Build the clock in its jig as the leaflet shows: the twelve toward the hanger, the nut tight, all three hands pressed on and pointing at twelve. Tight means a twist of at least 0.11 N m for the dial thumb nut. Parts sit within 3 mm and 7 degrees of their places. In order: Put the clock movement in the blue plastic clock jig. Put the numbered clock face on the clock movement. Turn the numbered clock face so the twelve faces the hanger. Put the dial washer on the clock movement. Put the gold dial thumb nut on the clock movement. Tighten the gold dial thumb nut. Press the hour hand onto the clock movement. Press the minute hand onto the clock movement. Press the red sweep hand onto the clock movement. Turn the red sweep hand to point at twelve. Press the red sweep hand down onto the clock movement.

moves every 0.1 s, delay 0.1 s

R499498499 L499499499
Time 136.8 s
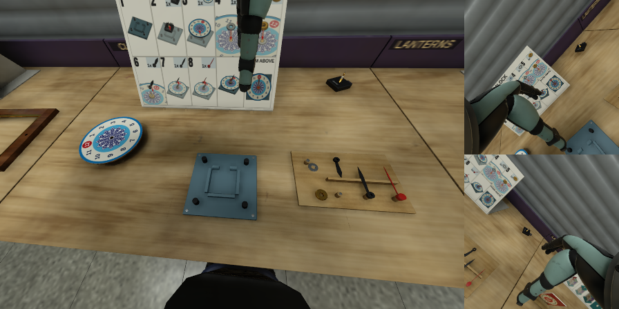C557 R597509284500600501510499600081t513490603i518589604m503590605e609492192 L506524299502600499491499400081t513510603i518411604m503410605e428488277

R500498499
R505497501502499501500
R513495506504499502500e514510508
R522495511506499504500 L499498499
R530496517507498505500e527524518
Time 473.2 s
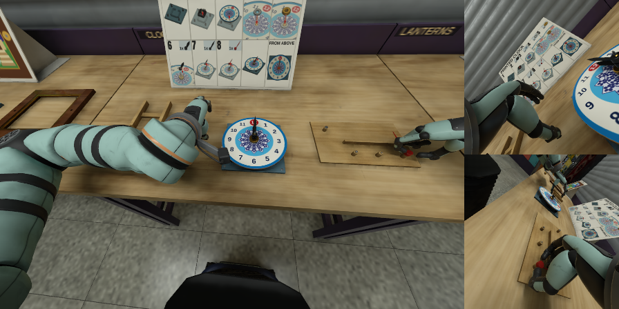C557 R599578300499600500409499541010t514523590i515556591m505536562e632524221 L483573321505589545495545411060t513497604i518425605m504425605e407558290

hold
R499499499
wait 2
R499499499t500502500i500498500
Rt500505500i500495500
hold
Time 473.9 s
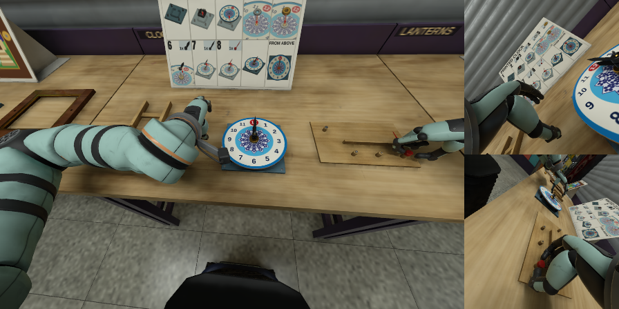C557 R599579300499600500409499541010t515523590i515556591m505536562e632524221 L483573321505589545495545411060t513497604i518425605m504425605e407558290

Ri500495500
Ri500497500
Rt500501500i500501500
Rt500499500i500499500
Rt500499499i500497499m500500499
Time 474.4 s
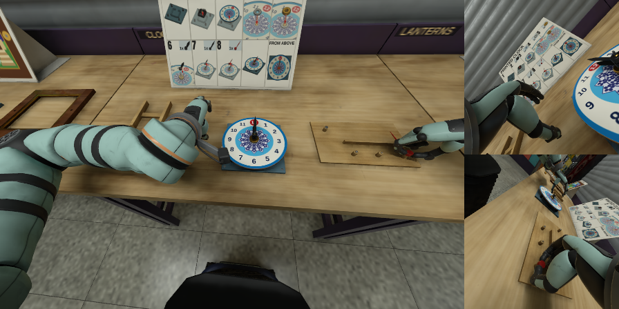C557 R598579300499600500409499541003t515528590i515551592m505536562e632524221 L483573321505589545495545411060t513497604i518425605m504425605e407558290

Rt501501499i501495498m500500497
hold
Rt500503499i501495498m500500497
Rm500500497
hold
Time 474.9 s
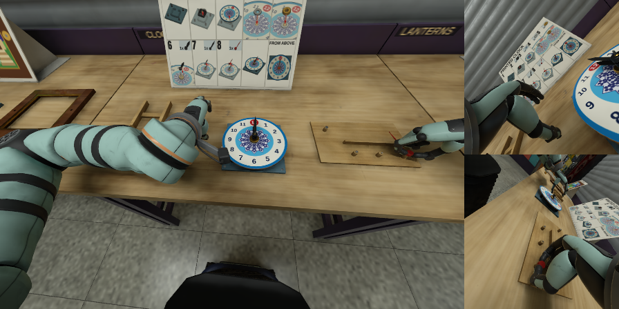C557 R598579300499600500409499541002t515528590i515550591m505536559e632524221 L483573321505589545495545411060t513497604i518425605m504425605e407558290

R500496499m500500497
R499494500
R499493499
R499492499i500498500m500501499
R499490499t501501500m500501500
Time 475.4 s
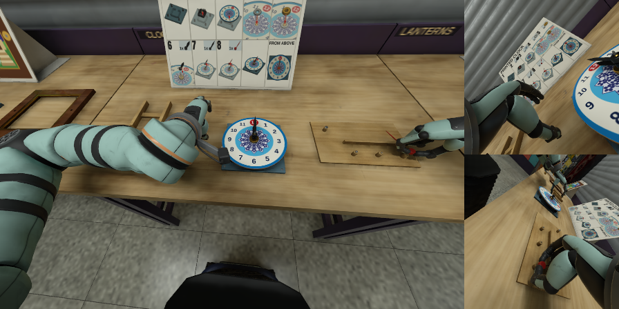C557 R598578301499600500409499541002t514528590i516548591m505536555e632524221 L483573321505589545495545411060t513497604i518425605m504425605e407558290

R499489499m500500501
R498489499
R496488500
R491486501m500500502
R484485502i500499500
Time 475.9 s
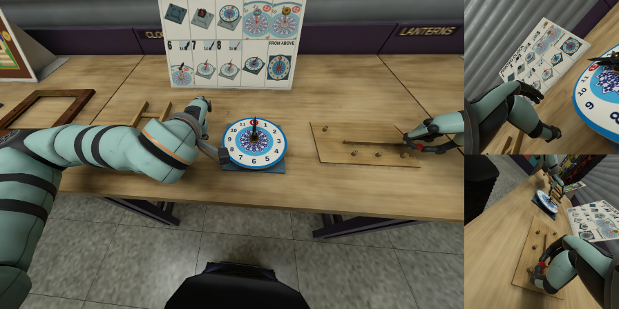C557 R598573301499600500409499541002t515528590i515548592m505537556e632523221 L483573321505589545495545411060t513497604i518425605m504425605e407558290

R475485503t499500500m500500502
R469487503m500500502
R465489502i500499499m500500502e498499516
R463491502m500500502
R464492503m500500502
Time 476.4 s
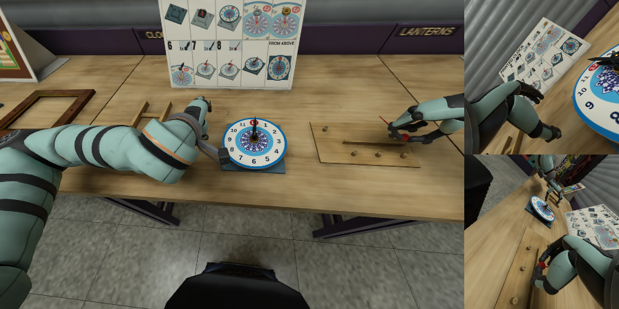C557 R584567303500600500409500541003t514527590i515549592m505536559e631523226 L483573322505589545495545411060t513497604i518425605m504425605e407558290

R464495503500501500500t501500500
R464496505500502500500t501501500e494500522
R465496505t501502499
R465495503501501501500i500498499
R465495502501502501500m500500499
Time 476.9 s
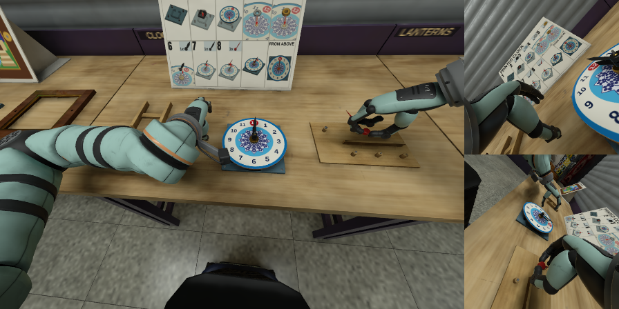C557 R565565305500600500410500543003t515527590i515549592m505536561e629523237 L483573321505589545495545411060t513497604i518425605m504425605e407558290

R464496502
R464498503500501500500
R465497505500501500500m500500499
R466496505500502501500
R466496504501502501500
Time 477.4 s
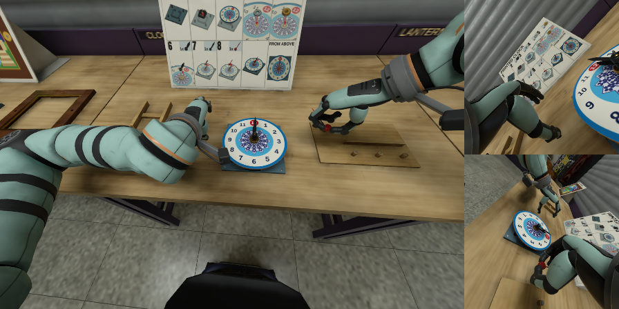C557 R546563307500600500411500545002t515528590i515548592m505536559e623523250 L483573321505589545495545411060t513497604i518425605m504425605e407558290

R465497503
R465498503501501500500e479495525
R466499503
R464499503500501500500i500499500
R463501503t500501500
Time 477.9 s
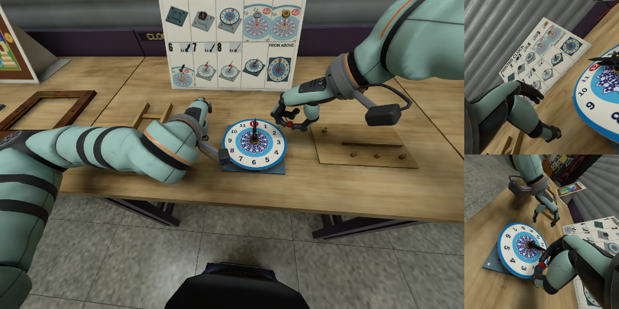C557 R527564310500600500412500547002t515528590i515548592m505536559e612521264 L483574322505589545495545411060t513497604i518425605m504425605e407558290

R467501503
R475501501501500501500m500500501
R485504499
R493506498
R498506498m500500501
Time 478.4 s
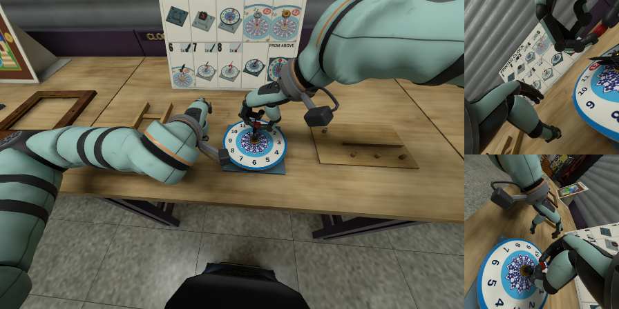C557 R512565312500600500412500548002t515528590i515548592m505536560e601521273 L483574322505589545495545411060t513497604i518425605m504425605e407558290

R500505499t499500500
R501504499
R500503499
R500502499m500501501
R500501499
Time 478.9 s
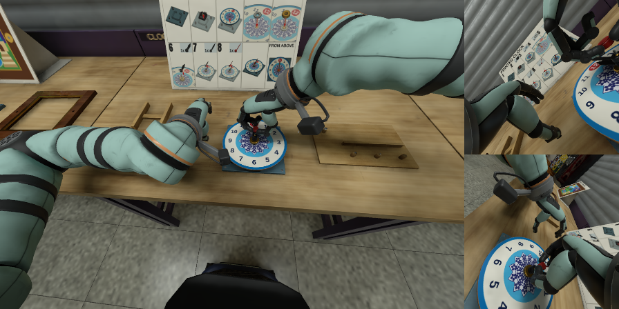C557 R511569312499600500412499548002t514528590i515548592m505536560e601523274 L483574322505589545495545411060t513497604i518425605m504425605e407558290

R500500499t501500500
hold
hold
hold
hold
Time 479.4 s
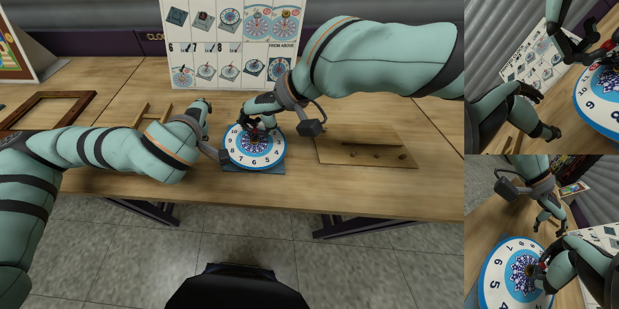C557 R511569312499600500412499548002t515527590i515548592m505537561e601523274 L483574322505589545495545411060t513497604i518425605m504425605e407558290

R500499499
R501499499
hold
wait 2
R500499498501502500500
R500498498501503501500
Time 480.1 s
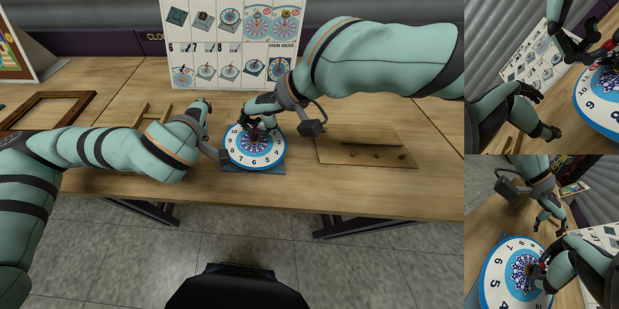C557 R511570312499600500412499548002t515527590i515548592m505537561e601523274 L483574322505589545495545411060t513497604i518425605m504425605e407558290

R500498498502505501500
R501499499503506501500
R501499499504508502500
R500499498504509502500
R500498498504509502500e500495498
